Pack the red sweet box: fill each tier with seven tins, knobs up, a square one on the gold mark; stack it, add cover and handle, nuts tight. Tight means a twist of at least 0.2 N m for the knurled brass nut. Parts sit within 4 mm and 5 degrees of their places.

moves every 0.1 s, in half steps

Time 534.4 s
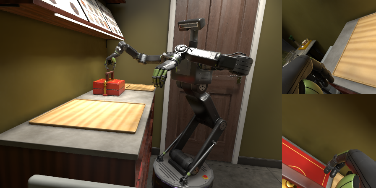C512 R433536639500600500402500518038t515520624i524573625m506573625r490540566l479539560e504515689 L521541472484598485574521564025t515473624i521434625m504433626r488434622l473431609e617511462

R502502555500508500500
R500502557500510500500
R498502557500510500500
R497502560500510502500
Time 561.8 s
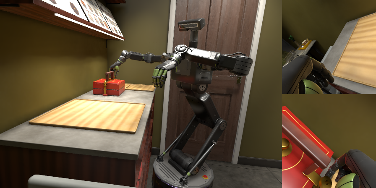C512 R438554654500600500400500498011t514529625i516565625m506544575r490541566l478540560e521513705 L521541472484598485574521564025t515473624i521434625m504433626r488434622l473431609e617512462

Rt504498500i498502500
Rt502496500i499505500
Rt501495500i500506500
Rt496497500i504504500
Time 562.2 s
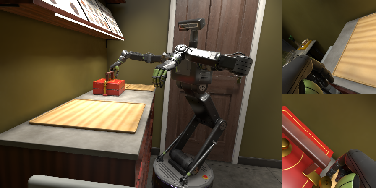C512 R438554654500600500400500498017t517525625i515570625m506544575r490541566l478540560e521513705 L521541472484598485574521564025t515473624i521434625m504433626r488434622l473431609e617512462

Rt488500500i511500500
Rt483505500i515495500
Rt485508500i514492500
Rt493509500i506491500
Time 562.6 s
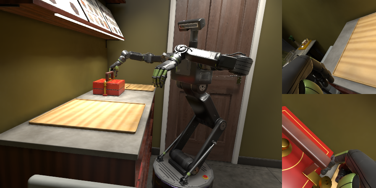C512 R438554654500600500400500498013t500528625i530566625m506544575r490541566l478540560e521513705 L521541472484598485574521564025t515473624i521434625m504433626r488434622l473431609e617512462

Rt502511499i499490498
Rt508512499i494489498
Rt509507500
Ri495494498
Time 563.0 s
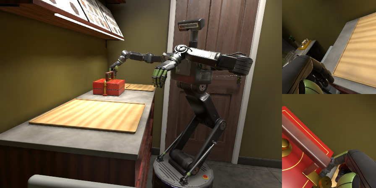C512 R438554654500600500400500498001t501536625i530560626m506544575r490541566l478540560e521513705 L521541472484598485574521564025t515473624i521434625m504433626r488434622l473431609e617512462

Rt509504499i495494497
Rt510504498i494495497
Rt511504498i493495497
Rt512505498i493494498
